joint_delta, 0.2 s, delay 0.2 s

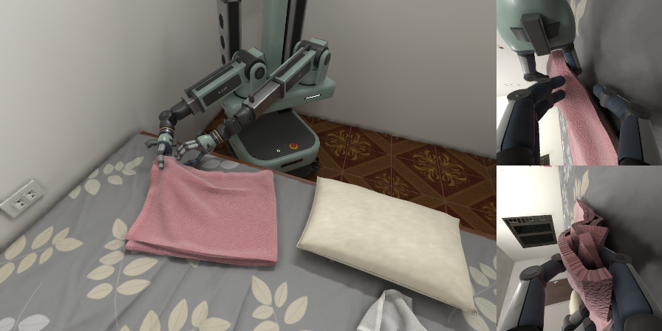R joints 80 72 18 85 -59 77, 350 -656 76, 92 -31 -23, -22 7 -97, 8, tips 0 -15 146, 12 8 147, -12 12 147. L joints -65 77 160 -115 18 110, 318 -572 59, 12 -93 -34, -4 33 -94, 40, tips 0 29 145, 12 -28 147, -12 -28 147. Torso joints 193. Camera 1068 -612 775, -63 28 -73, 39 92 1

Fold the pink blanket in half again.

R504509497514491501492t500512495i500490496m500491496 L500501499498501502502t500501500i500499500m500499500
